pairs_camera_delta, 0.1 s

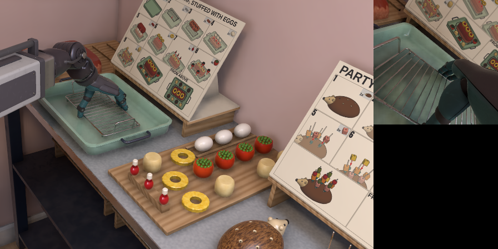R -248 -44 1385, -15 82 55, 78 -24 57, 93, tips 15 -18 118, 22 111 115, 4 111 119, -13 112 116, -29 103 98. Base. Camera 731, 12 -85 -52

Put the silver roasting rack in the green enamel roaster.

position x=-1 y=+3 z=+3 thumb thumb_x=-1 thumb_y=+38 thumb_z=+4 index index_x=+0 index_y=-21 index_z=+5 middle middle_x=+1 middle_y=-12 middle_z=+2 ring ring_x=+0 ring_y=-9 ring_z=+3 little little_x=+0 little_y=+0 little_z=+0 | base forward=+0 left=+0 turn_left=+0.0
